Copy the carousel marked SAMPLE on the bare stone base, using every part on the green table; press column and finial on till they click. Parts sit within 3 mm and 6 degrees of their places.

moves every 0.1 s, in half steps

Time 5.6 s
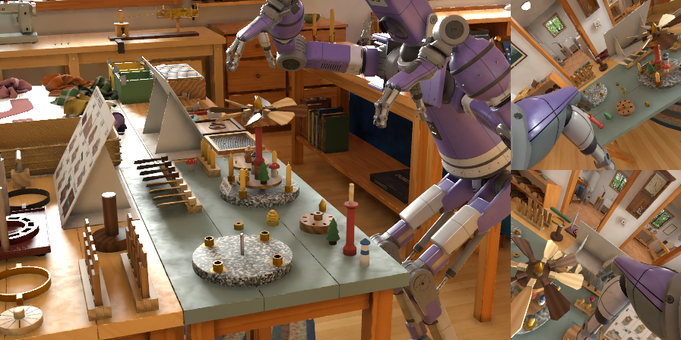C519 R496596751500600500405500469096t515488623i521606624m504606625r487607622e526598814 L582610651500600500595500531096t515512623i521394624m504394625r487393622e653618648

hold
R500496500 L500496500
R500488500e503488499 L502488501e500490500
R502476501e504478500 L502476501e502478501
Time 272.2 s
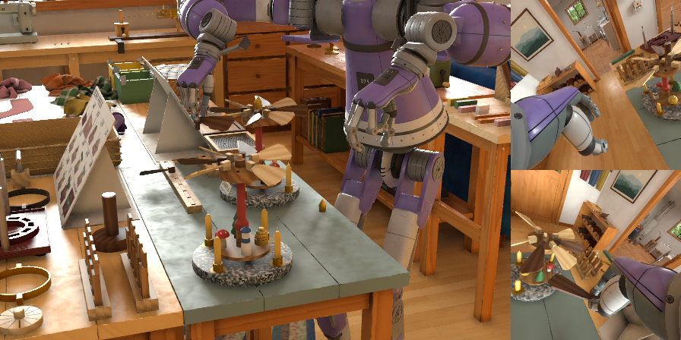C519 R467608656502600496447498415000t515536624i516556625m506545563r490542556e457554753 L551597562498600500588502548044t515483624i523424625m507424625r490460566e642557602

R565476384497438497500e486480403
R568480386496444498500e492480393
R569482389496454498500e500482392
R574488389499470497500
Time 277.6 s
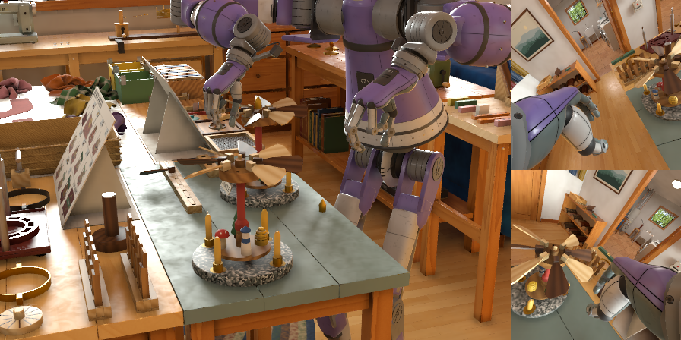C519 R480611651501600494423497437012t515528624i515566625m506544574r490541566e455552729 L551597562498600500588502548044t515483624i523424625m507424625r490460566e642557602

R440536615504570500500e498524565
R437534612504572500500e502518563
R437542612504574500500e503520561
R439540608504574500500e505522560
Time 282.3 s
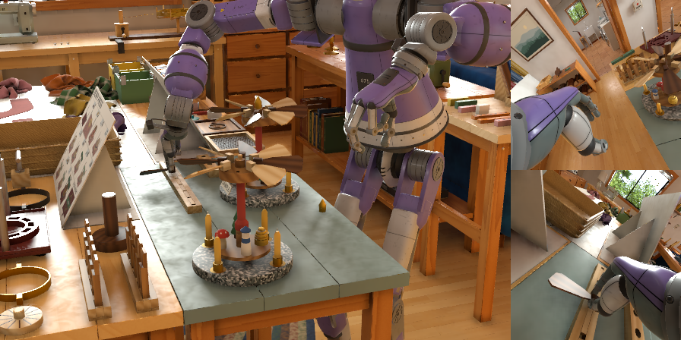C519 R435669746500600500471500596000t515536624i517557625m506543571r490540563e464568770 L551597562498600500588502548044t515483624i523424625m507424625r490460566e642557602

Rm500500497r500500497
Rm500500497r500500497
hold
R500496500m500500497r500501497
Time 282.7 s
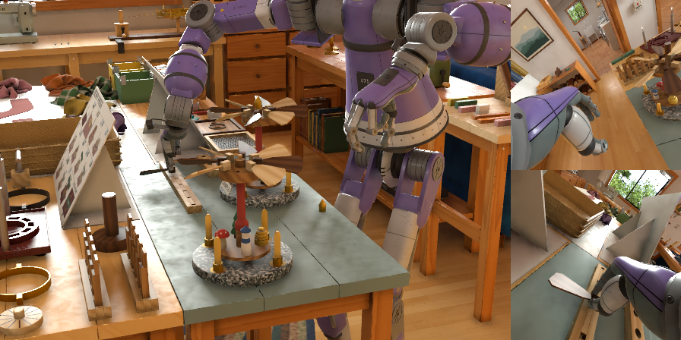C519 R435669746500600500471500596000t515536624i517557625m507543568r490540559e464568770 L551597562498600500588502548044t515483624i523424625m507424625r490460566e642557602

R500484500
R500468500m500500497
R501454498t504526489r500501499
R502444496
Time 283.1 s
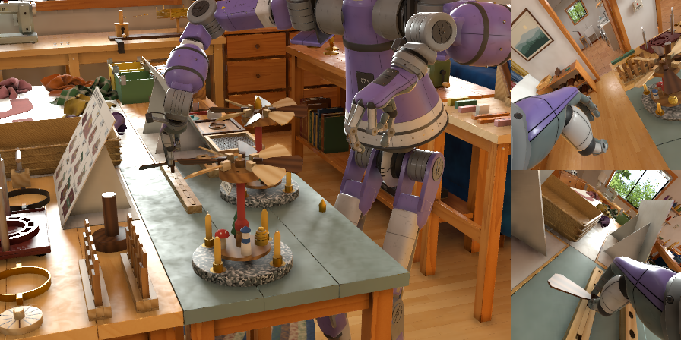C519 R435663746500600500471500596000t515536624i517557625m507543564r490541557e465565773 L551597562498600500588502548044t515483624i523424625m507424625r490460566e642557602

R501422487500498500500m500501499r500501499
R502400472500496500500
R507394448500492500500
R512398426502486501500
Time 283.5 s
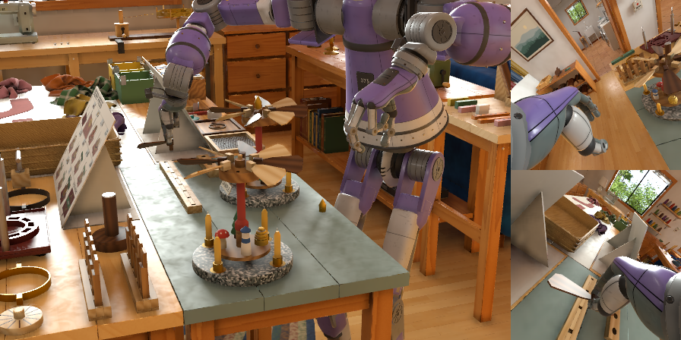C519 R436644741499600499468500595000t515536624i517557625m507544563r490542556e467561778 L551597562498600500588502548044t515483624i523424625m507424625r490460566e642557602

R513412405502482501500
R515430388502478501500e463492437
R517448378500476500500
R519456374500476500500
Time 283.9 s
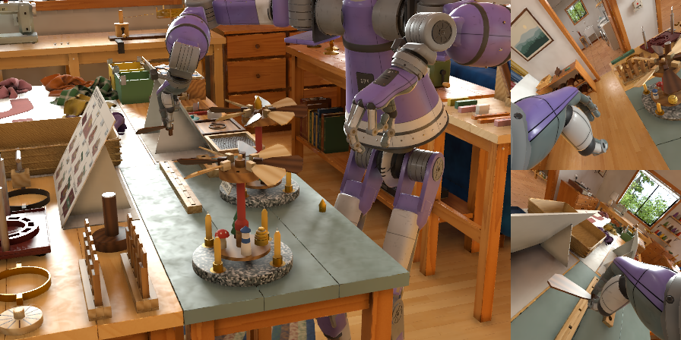C519 R439628719498600500454499589000t515536624i517557625m507544563r490542556e461559766 L551597562498600500588502548044t515483624i523424625m507424625r490460566e642558602

R521460375500474500500
R522462376499474502500
R526462378499472502500e481482394
R529460375500470500500t505526488m500501499r500501500e488458389
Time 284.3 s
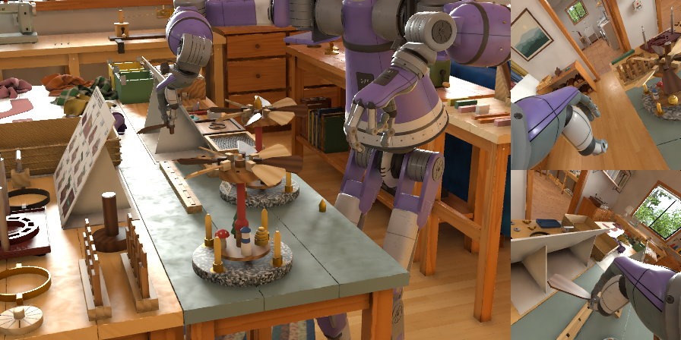C519 R444620693497600499438499579000t515536624i517557625m507544563r490542556e455558745 L551597562498600500588502548044t515483624i523424625m507424625r490460566e642557602

R531458376500470500500e498432385
R533460381499470502500e511424386
R538458381498470504500e520438390
R543460383499470502500e529446399
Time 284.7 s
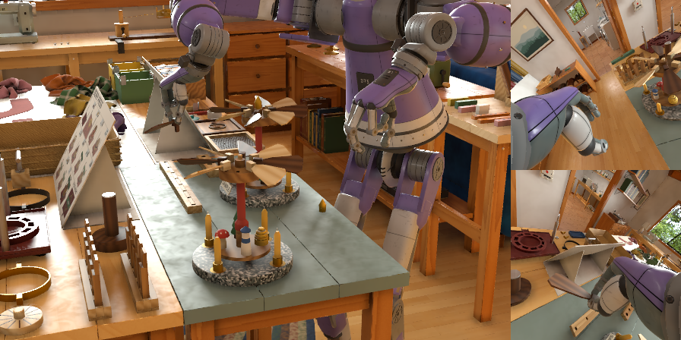C519 R451612667496600499423497563000t515537624i517557625m507545563r490543556e457544721 L551597562498600500588502548044t515483624i523424625m507424625r490460566e642557602

R548462383497470501500e536454404
R549464384497470501500
R556470385499472502500
R559474386499472502500
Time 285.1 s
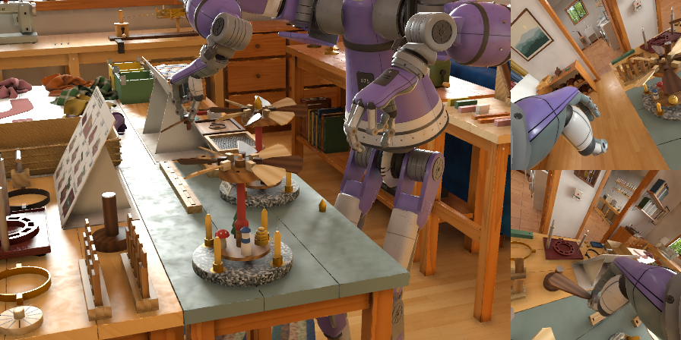C519 R461604643496600498411497546000t515537624i517557625m507545563r490543556e465538701 L551597562498600500588502548044t515483624i523424625m507424625r490460566e642557602

R565476384497472501500e556492413
R565478389497474501500e562490419
R567482388497476501500
R567490388497478501500
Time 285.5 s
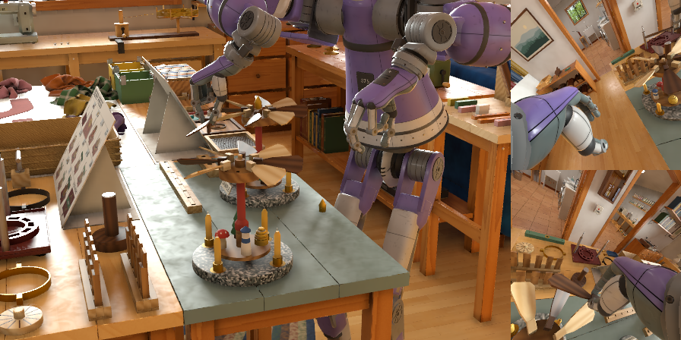C519 R475600619496600497404497528000t515537624i517557625m507545563r490543556e478537683 L551597562498600500588502548044t515483624i523424625m507424625r490460566e642557602

R567506390497480501500
R560522400497482501500e574554431
R544540428497488501500e553572452
R527552455497492501500t506525489e532576469
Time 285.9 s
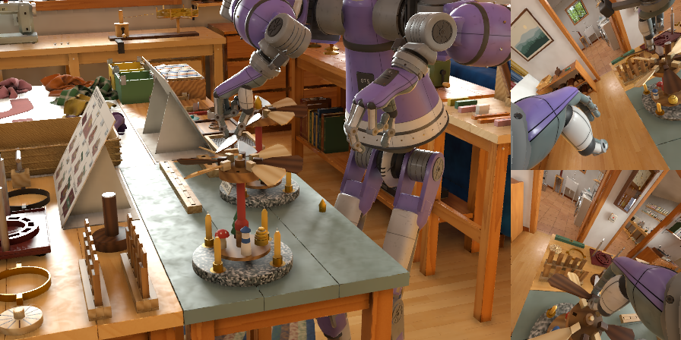C519 R488603598496600496401497516000t515537624i517557625m507545563r490543556e494547668 L552597562498600500588502548044t515483624i523424625m507424625r490460566e642557602

R509548480e512556488
R501540494e502542496
R498522499e497524501
hold
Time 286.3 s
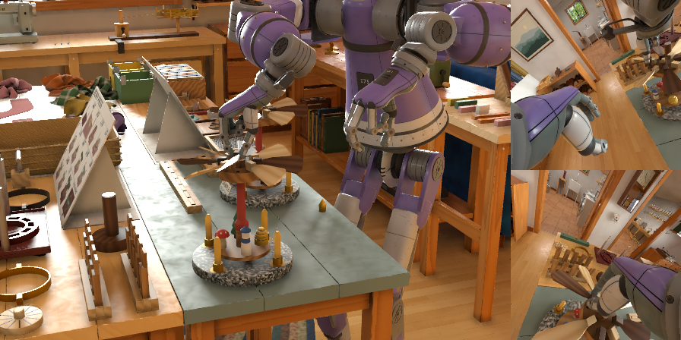C519 R489611596496600495401496514000t518536624i517557625m507545563r490543556e496556667 L551597562498600500588502548044t515483624i523424625m507424625r490460566e642557602

hold
hold
hold
R499500502502498501500t502526489
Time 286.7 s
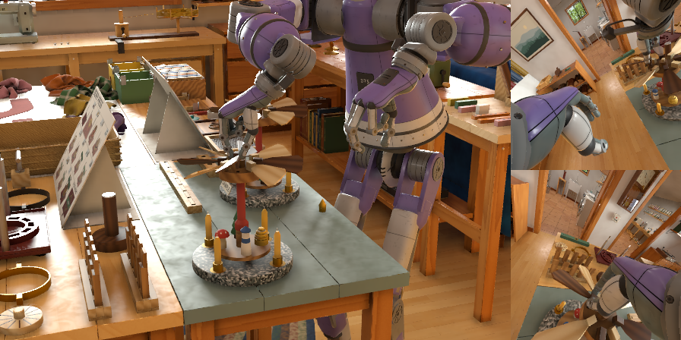C519 R489611596496600495401496514000t518536624i517557625m507545563r490543556e495556667 L551597562498600500588502548044t515483624i523424625m507424625r490460566e642557602

R501502503503492499500
R501502503504488500500
R501500503504486500500
R501502503504490500500
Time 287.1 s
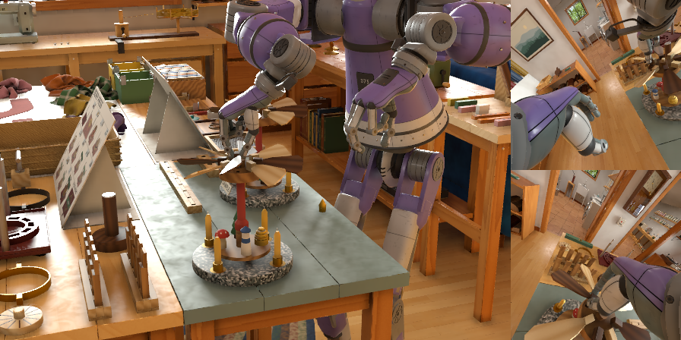C519 R489612597496600497400496506000t517536624i517557625m507545563r490543556e494556668 L551597562498600500588502548044t515483624i523424625m507424625r490460566e642557602

R499504502
R500508500e499514502
R500506500e499518502
R500506500
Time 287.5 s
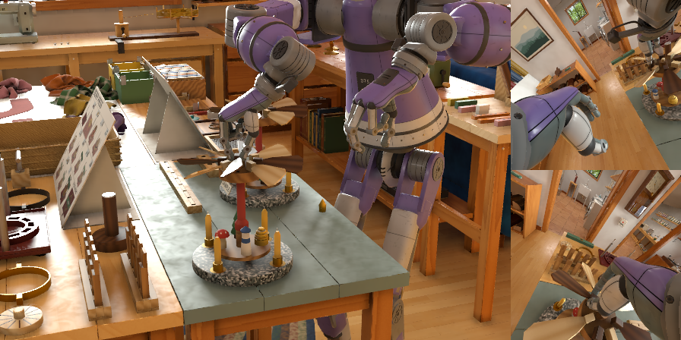C519 R489613597496600498400496505000t517536624i517557625m507545563r490543556e493558668 L551597562498600500588502548044t515483624i523424625m507424625r490460566e642557602

R500506500
R500508500
R500506500
R500506500
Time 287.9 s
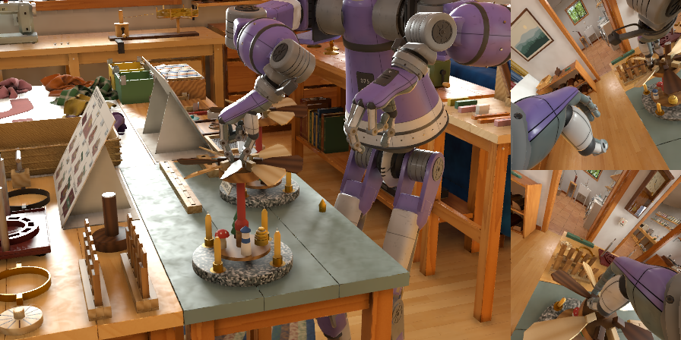C519 R489614597496600498400496505000t517536624i517557625m507545563r490543556e494559668 L551597562498600500588502548044t515483624i523424625m507424625r490460566e642557602

R500510500
R500512500
R500512500
R500510500t502525489i505473487
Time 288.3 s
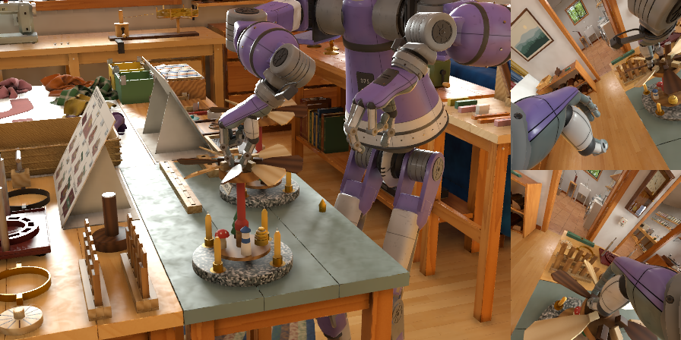C519 R489617597496600498400496505000t517536624i517557625m507545563r490543556e494560668 L551597562498600500588502548044t515483624i523424625m507424625r490460566e642557602

R500510500
R500510500
hold
hold
R500500500
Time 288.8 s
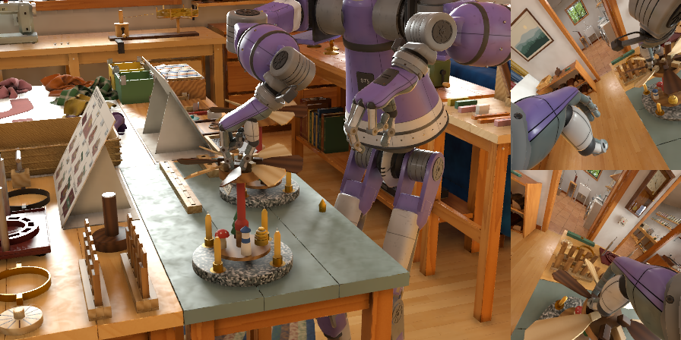C519 R489618597496600498400496505000t517536624i516557625m507545562r490543556e494561668 L551597562498600500588502548044t515483624i523424625m507424625r490460566e642557602

hold
hold
hold
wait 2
R497500501500506500500t501525489
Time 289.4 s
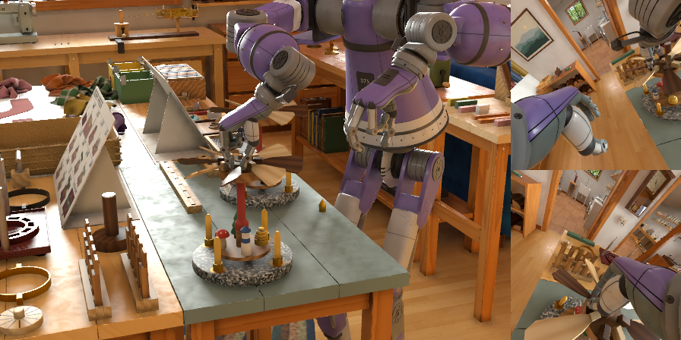C519 R489618597496600498400496505000t517536624i516557625m507545562r490543556e494561668 L551597562498600500588502548044t515483624i523424625m507424625r490460566e642557602

R495500502500512500500
R495502502500516500500
R496502500500514500500
hold
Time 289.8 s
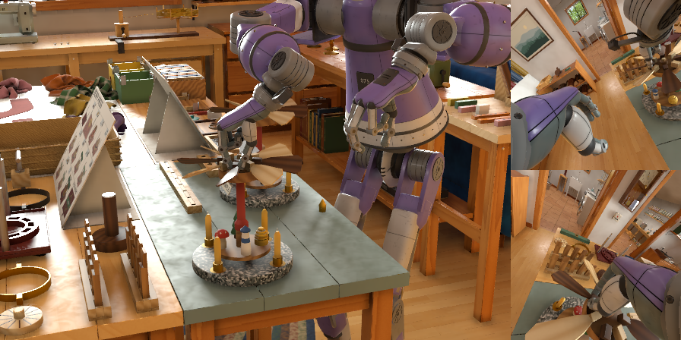C519 R488618597496600498401496515000t516536624i516557625m507545562r490543556e497562666 L551597562498600500588502548044t515483624i523424625m507424625r490460566e642557602

R500500500500500500500
hold
R500500500500498500500
hold
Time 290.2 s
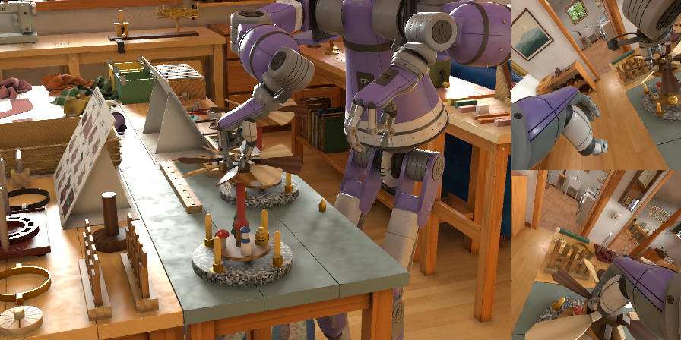C519 R489618597496600499401496514000t516536624i516557625m507545562r490543556e497562666 L551597562498600500588502548044t515483624i523424625m507424625r490460566e642557602

hold
Rt500513495i502485494
Rt500501500i500499500
Rt500499500i500501500
Rt500499500i500502500
Rt500499500i500502500
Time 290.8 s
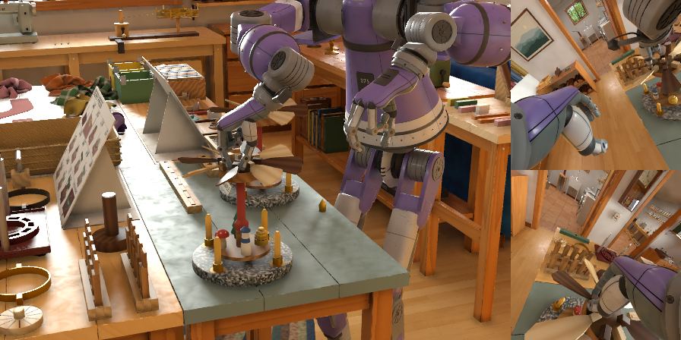C519 R489618597496600499401496514004t516534624i516559626m507545562r490543556e496562667 L551597562498600500588502548044t515483624i523424625m507424625r490460566e642557602

Rt500498500i499502500
Rt500493500i499506500m500499504r500499504
R500490500t499494500r500498506 L500488509t500498500
R500476500t499496500m500499507r500497507 L499474522t500493500i500503500m500503500r500500499
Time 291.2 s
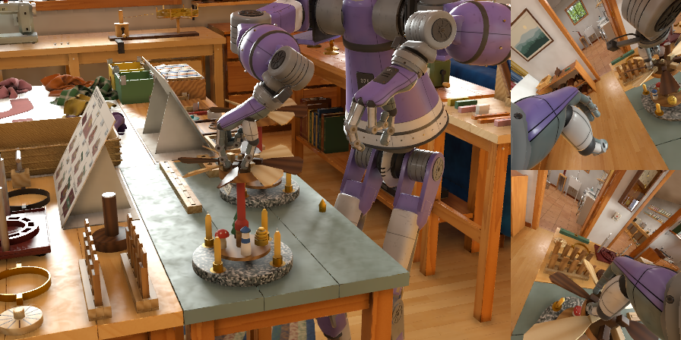C519 R488616597496600499401496514012t516528624i515565626m507544566r490541561e496562667 L551596563498600500588502548043t515482624i523424625m507424625r490460566e642557602

R499462502m500500504r500499505 L495474553500508500500t500498500i500502500m500502500r500500501
R495454506500498500500r500500504 L492490589500520500500t500496500i500502500m500502500r499500500
R482444520500488500500m500500502r500500502 L490512612500532500500t500502500r500500501
R463434538500474500500 L488530620501538498500
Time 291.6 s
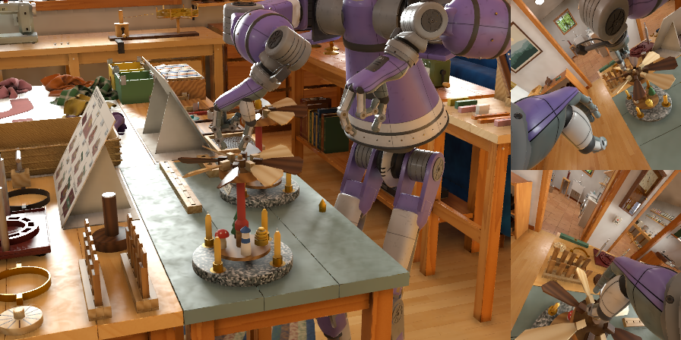C519 R486606599496600498400496509013t515528624i515566626m507544570r490540565e492557669 L550595581498600499594502533038t515479624i523426625m506426625r490460566e645557604

R442430559501460498500m499500502r500500501e396450582 L487544622501544498500
R428432575502448496500m499500502e388450609 L486552619503548499500
R427442585503440497500m500500502e393462631 L486556615503550499500
R428448592503436499500m500500502e406472646 L485560612500552500500
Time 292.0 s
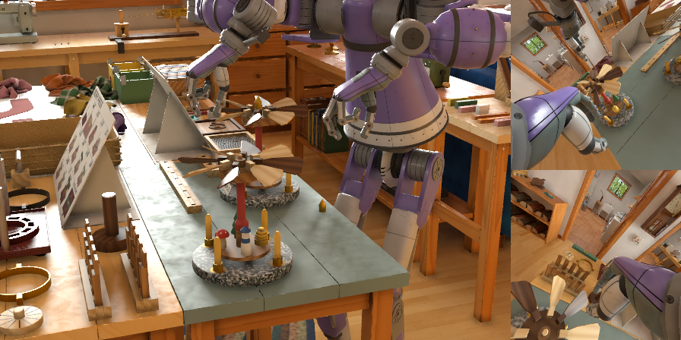C519 R472593615497600498405497470012t515528624i515566626m506544572r490541566e470547690 L547606606499600500600501499039t515480624i523426625m506426625r490460566e646558605

R431458600503432499500m500500502 L485568612500556500500
R434462604502432496500 L483568607501556498500
R432474608503432497500 L485570608503558499500
R430484609503432497500 L484568610502558501500e440534477
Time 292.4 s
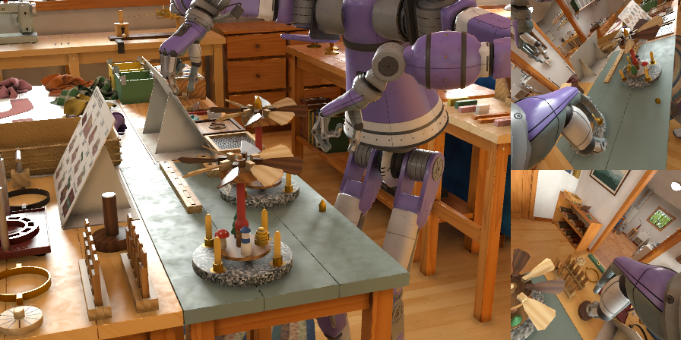C519 R458586637499600499430498428012t515528624i515566626m506544574r490541566e456547724 L544620629499600501591501459039t515480624i523426625m506426625r490460566e639565601

R432502603503440499500 L486566606500556500500
R432518599503448499500e506522629 L486566606500556500500
R442534577501460498500e512518594 L488566607500554500500
R459546551501472498500 L488566607500550500500
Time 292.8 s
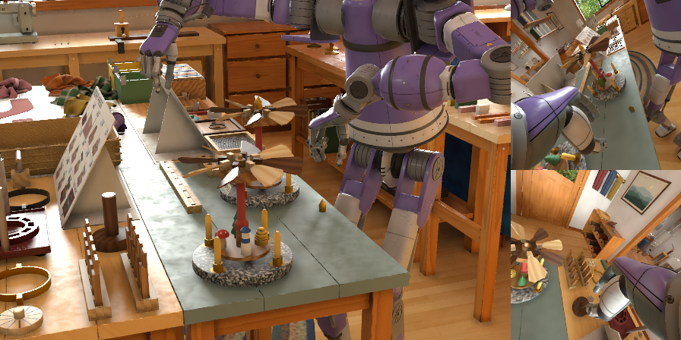C519 R445590655500600499459499409012t515528624i515566626m506544574r490541566e456551751 L541634652500600500568501426039t515480624i523426625m506426625r490460566e622574597

R479546526503484499500 L489568605500548500500
R493538510 L490570603500546500500
R498524504500500500500 L492576598500542500500
R499510502 L492580584500534500500
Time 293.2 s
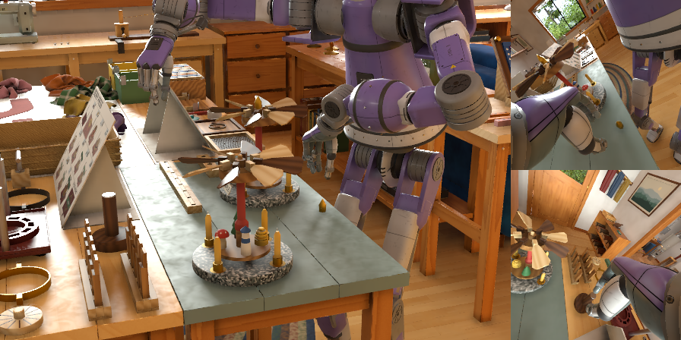C519 R443597658500600500463500407012t515528624i515566626m506544574r490541566e457554755 L539650672500600500541500409039t515480624i523426625m506426625r490460566e602587600

L494580565500526500500e437550532
L497568540500516500500
L498554519500508500500
L501540507
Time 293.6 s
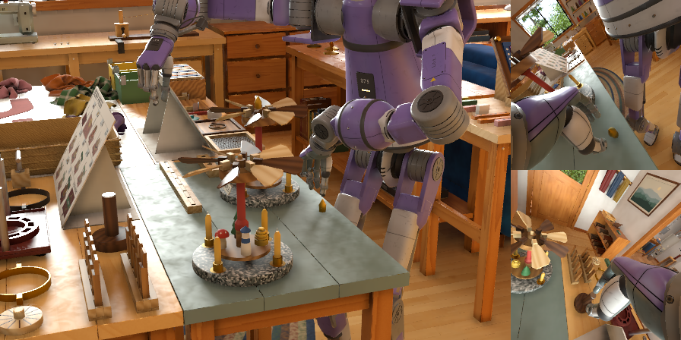C519 R443597658500600500463500407012t515528624i515566626m506544574r490541566e457554755 L538663680501600500531500405039t515480624i523426625m506426625r490460566e593596605

L500524500
L500508500
hold
L500500500
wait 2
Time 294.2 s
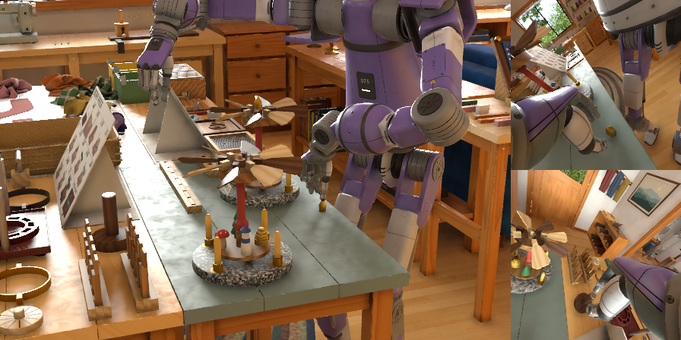C519 R443597658500600500463500407012t515528624i515566626m506544574r490541566e457554755 L538665680500600500531500405039t515480624i523426625m506426625r490460566e593598606

L508512502
L516524503
L516534503
L510536502
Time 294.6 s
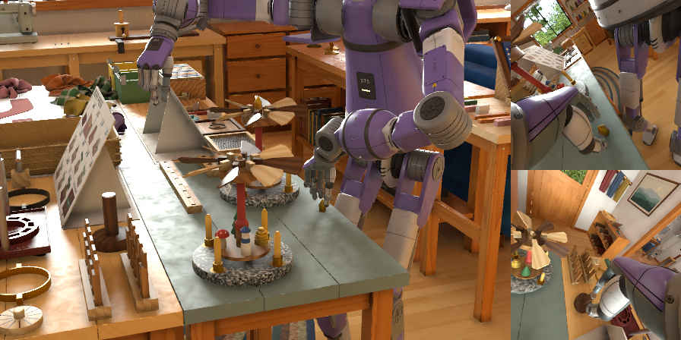C519 R443597658500600500463500407012t515528624i515566626m506544574r490541566e457554755 L540670681501600500531500405039t515480624i523426625m506426625r490460566e595600607

L504532502
L502524501
L500514500
hold
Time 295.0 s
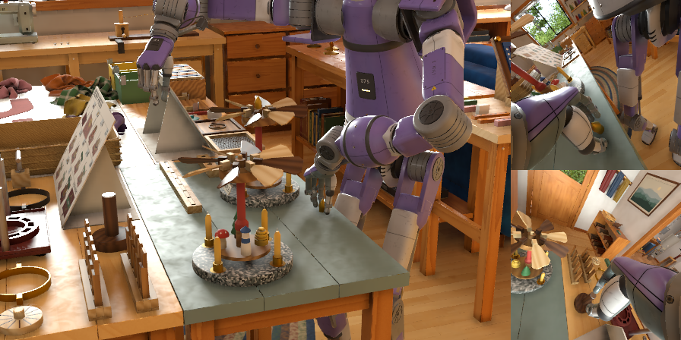C519 R443597658500600500463500407012t515528624i515566626m506544574r490541566e457554755 L541675681501600500531500405039t515480624i523426625m506426625r490460566e595602609

L500500500
hold
Lt500498500i500501500m500502500
Lt500492500i500507500m500508500
Lt500489500i500511500m500511500
Lt500489500i500511500m500511500
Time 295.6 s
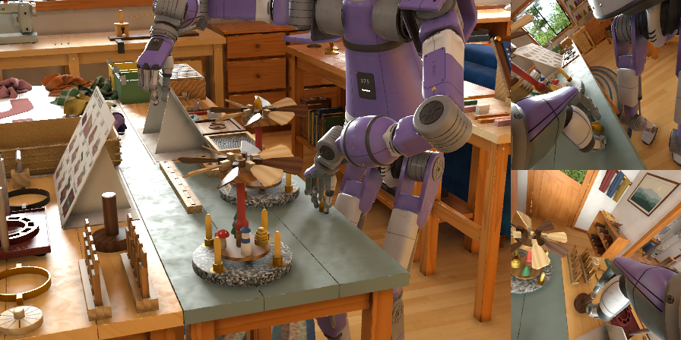C519 R443597658500600500463500407012t515528624i515566626m506544574r490541566e457554755 L541675681500600500531500405026t515474624i524432625m507433625r490460566e595602609

Lt500490500i500511500m500510500
Lt500495500i500504500m500505500
Lt500502500i500504500m500501500
Lt500497499i500501500m500502499r500500499
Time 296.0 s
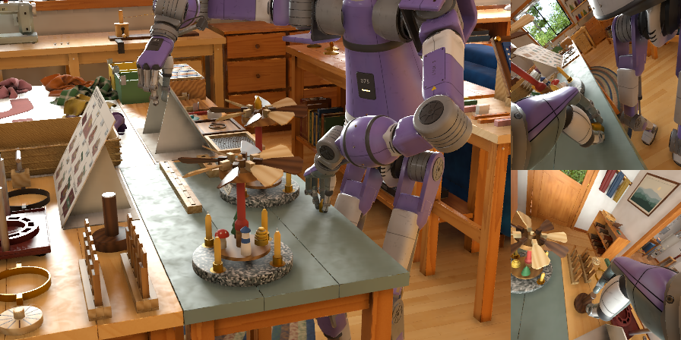C519 R443597658500600500463500407012t515528624i515566626m506544574r490541566e457554755 L541675681500600500531500405013t515468625i524440625m507440626r490460566e595602609

Lt501491497i499503499m499504498r500500497
L500498500t501485495i499504498m499506497
L500484500i499505498r500500497
L498466499i499507497m500507497r500500497
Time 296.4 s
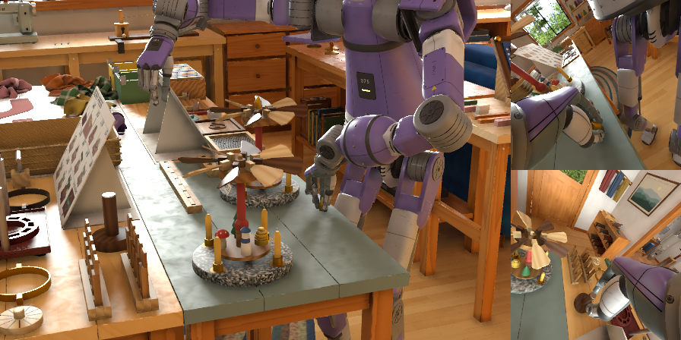C519 R443597658500600500463500407012t515528624i515566626m506544574r490541566e457554755 L541673681500600500531500405010t515465623i524440625m506441625r490460563e595601608

L495446496t501489497i499507498
L492428488r500500497
L482408476
L471394462t500488496r500499497e489434466
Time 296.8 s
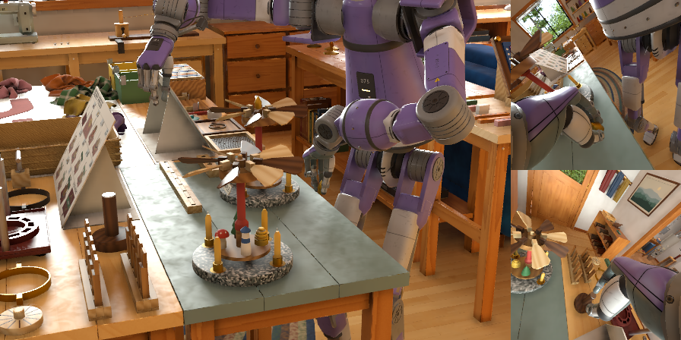C519 R443597658500600500463500407012t515528624i515566626m506544574r490541566e457554755 L539659678500600500531500405010t516466624i524441625m506441625r490460560e595595604

L462390449500498500500e487426465
L454396437500496500500e494428471
L451404431500484500500r500499498e505438476
L447406425500470500500e512440479
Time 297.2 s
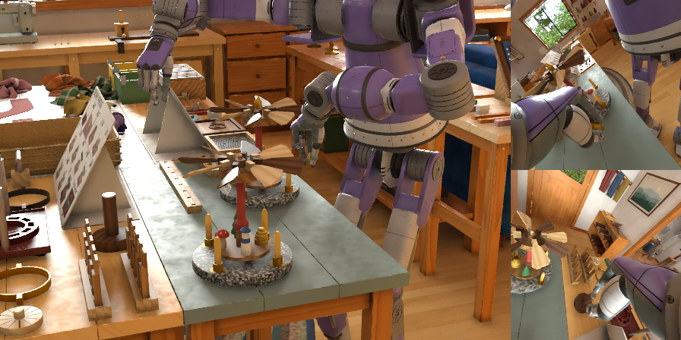C519 R443597658500600500463500407012t515528624i515566626m506544574r490541566e457554755 L530637666499600500536500407010t515466624i524441625m506441625r490458557e594580598

L450414422501458498500
L449416415501452498500
L451424411500448500500
L449428406500446500500
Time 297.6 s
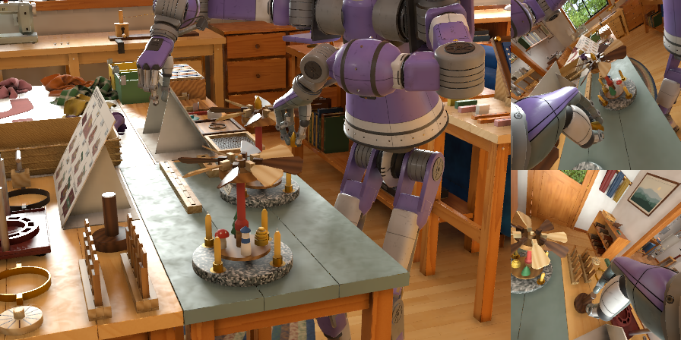C519 R443597658500600500463500407012t515528624i515566626m506544574r490541566e457554755 L520620649500600500564500424010t515466624i524441625m506441625r490458556e599570595

L446436402500444500500e510458492
L441442400500444500500e500460496
L436450400498446499500e487466499
L431456402498452499500e473472501
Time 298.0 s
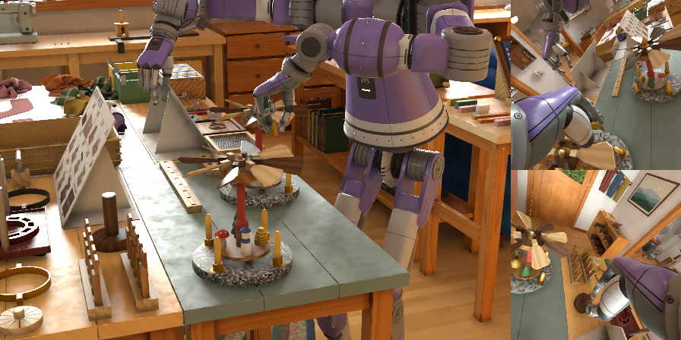C519 R443597658500600500463500407012t515528624i515566626m506544574r490541566e457554755 L508607628501600501589500455010t515466624i524441625m506441625r490458556e599562594

L426470402499458502500e462482502
L427482406499464502500
L442508429497478501500
L459530450497490501500
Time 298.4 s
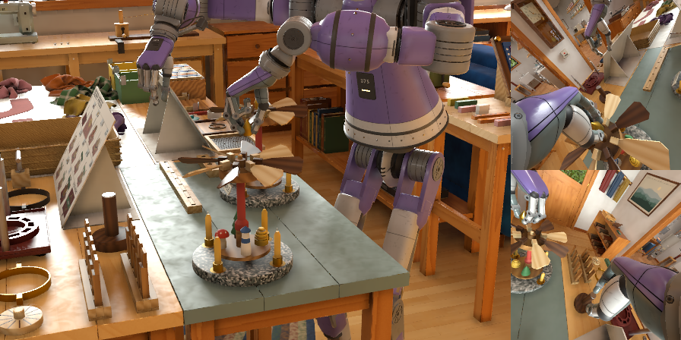C519 R443597658500600500463500407012t515528624i515566626m506544574r490541566e457554755 L494603609500600501598500479010t515466624i524441625m506441625r490458556e590560595

R500500500 L479542475
L493536492
L498522499
hold
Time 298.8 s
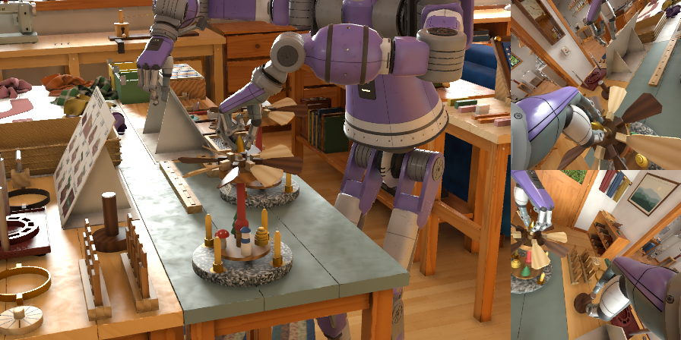C519 R443597658500600500463500407012t515528624i515566626m506544574r490541566e457554755 L491610606500600501598500480009t515466624i524441625m506441625r490458556e588564596

hold
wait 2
L502502501
L501504503502500505500
L501506503
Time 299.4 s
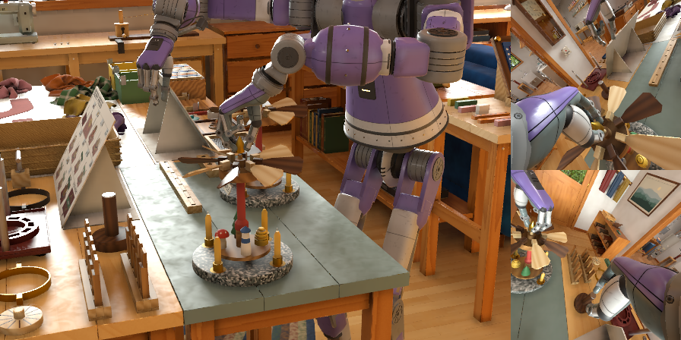C519 R443597658500600500463500407012t515528624i515566626m506544574r490541566e457554755 L491611606499600501598501480009t515466624i524441625m506441625r490458556e589564595

L499508502
L499508502
L500506500
L500506500
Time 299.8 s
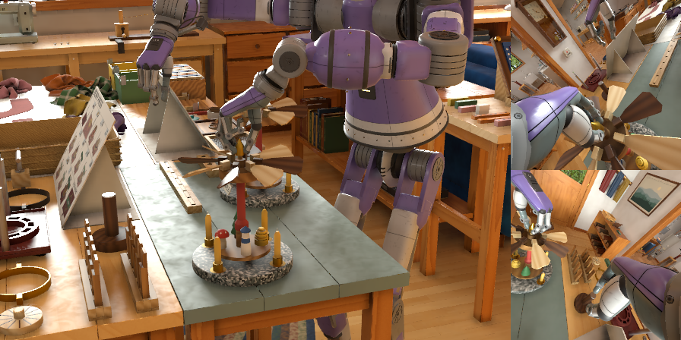C519 R443597658500600500463500407012t515528624i515566626m506544574r490541566e457554755 L491612606498600501598502479009t515466624i524441625m506441625r490458556e589565595

L500506500
L500506500
L500504500
L500504500
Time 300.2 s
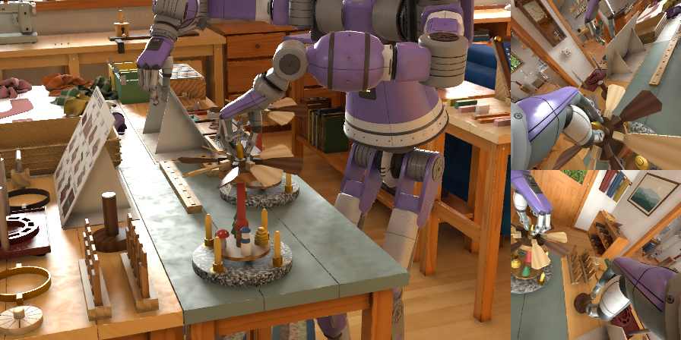C519 R443597658500600500463500407012t515528624i515566626m506544574r490541566e457554755 L491613606498600501598502480009t515466624i524441625m506441625r490458556e589566596

L500504500
L500506500
L500506500
L500506500
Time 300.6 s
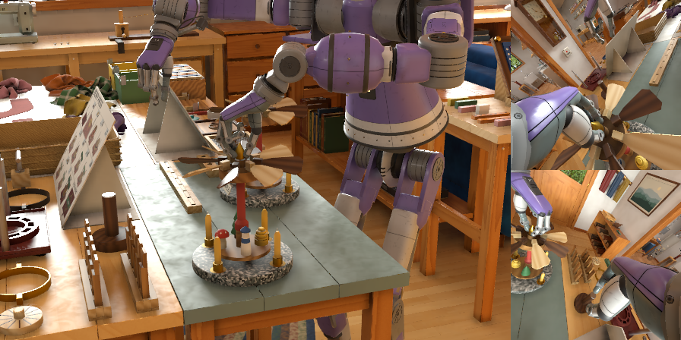C519 R443597658500600500463500407012t515528624i515566626m506544574r490541566e457554755 L491614606498600501598503480009t515466624i524442625m506441625r490458556e589567596

L500506500
L500506500
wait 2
L500502500
L500498500
L500496500
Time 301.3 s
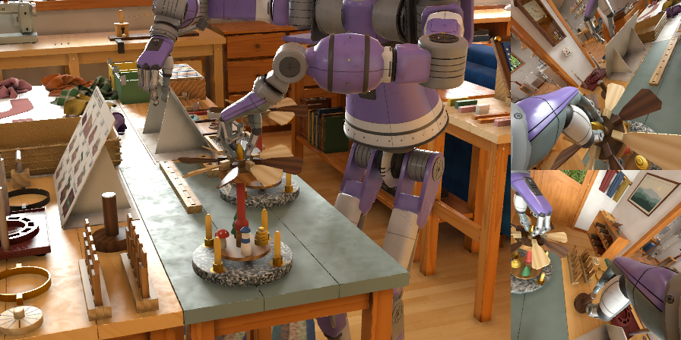C519 R443597658500600500463500407012t515528624i515566626m506544574r490541566e457554755 L491614606498600501598502479009t515466624i524442625m506441625r490458556e589567596

L500492500t500489497i498507498m500506498r500499500
hold
hold
hold
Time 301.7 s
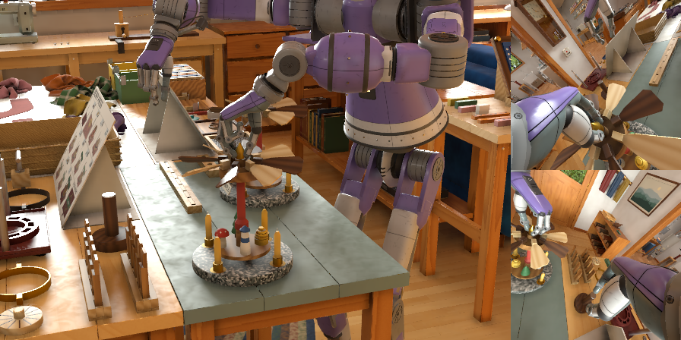C519 R443597658500600500463500407012t515528624i515566626m506544574r490541566e457554755 L491614606498600501598502480010t515466624i523442625m506441625r490457556e589566596

hold
hold
L500500500
L500504500
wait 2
Lt501491497i499505498m500505498
Lt500497499i500502499m500502499
